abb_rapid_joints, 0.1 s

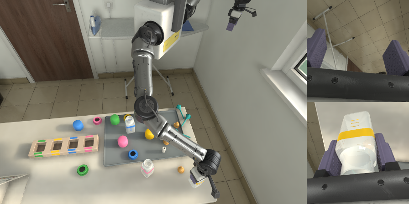R joints 57 56 -65 59 76 -78 33, 562 -555 115, 0 -1 -100, -53 -85 0, 51. L joints -16 116 26 130 115 -81 47, 355 346 429, 0 0 -100, 0 -100 0, 94. Torso joints 402. Base. Camera 483 -913 940, -31 58 -76, 85 52 5
T_ROB_R: MoveAbsJ [57.1,55.7,-65.5,58.9,75.9,-77.8,33.0], vmax, fine, tool0;
T_ROB_R: g_MoveTo 51.2;
T_ROB_L: MoveAbsJ [-15.9,115.9,26.5,129.9,114.7,-80.6,47.5], vmax, fine, tool0;
T_ROB_L: g_MoveTo 94.0;
Set_torso [401.8];
Set_base [0.0,0.0,0.0];

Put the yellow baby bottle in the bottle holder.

T_ROB_R: MoveAbsJ [58.5,56.9,-64.8,61.3,76.1,-80.3,34.0], vmax, fine, tool0;
T_ROB_R: g_MoveTo 41.2;
T_ROB_L: MoveAbsJ [-15.9,115.9,26.5,129.9,114.7,-80.7,47.5], vmax, fine, tool0;
